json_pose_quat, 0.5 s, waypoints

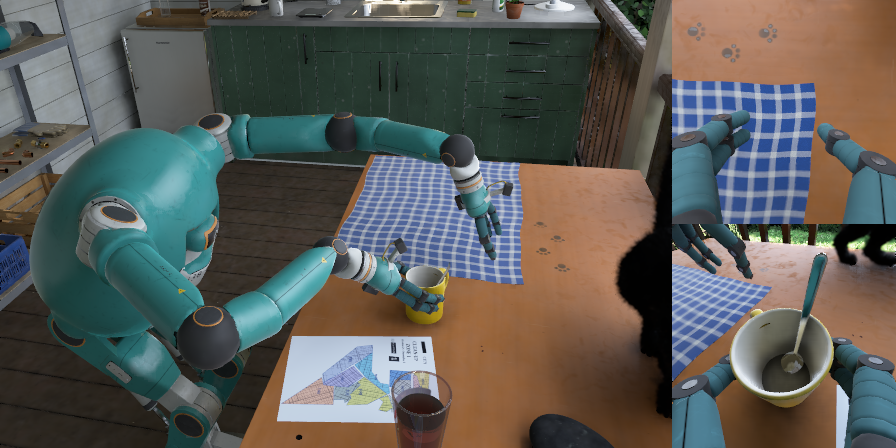R 660 -45 63, 74 40 -54, 47 -88 -1, 69, tips 0 -45 145, 12 40 146, -12 42 146. L 787 145 76, 39 3 -92, -1 -100 -3, 74, tips 0 46 145, 12 -45 146, -12 -46 146. Camera 736 -1013 783, -22 83 -50, 97 24 -4
{"right": {"position": [0.660, -0.045, 0.063], "rotation": [0.123, -0.851, -0.209, -0.466], "gripper": 0.069, "thumb": [0.000, -0.045, 0.145], "index": [0.012, 0.040, 0.146], "middle": [-0.012, 0.042, 0.146]}, "left": {"position": [0.787, 0.145, 0.076], "rotation": [0.015, -0.980, 0.010, -0.198], "gripper": 0.074, "thumb": [0.000, 0.046, 0.145], "index": [0.012, -0.045, 0.146], "middle": [-0.012, -0.046, 0.146]}}

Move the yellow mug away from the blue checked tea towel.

{"right": {"position": [0.648, -0.052, 0.111], "rotation": [0.124, -0.850, -0.209, -0.468], "gripper": 0.048, "thumb": [0.000, -0.016, 0.139], "index": [0.012, 0.017, 0.142], "middle": [-0.012, 0.014, 0.141]}, "left": {"position": [0.786, 0.145, 0.076], "gripper": 0.075, "thumb": [0.000, 0.046, 0.146]}}
